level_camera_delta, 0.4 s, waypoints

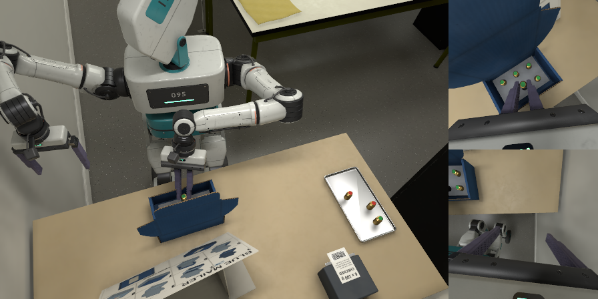R -469 852 494, 0 100 0, -99 0 -15, 128. L -112 950 449, -5 91 -42, -99 0 11, 20. Base. Camera 1057, 1 84 55, 100 -2 0

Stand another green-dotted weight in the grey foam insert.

L501538505500500500492 B500500500
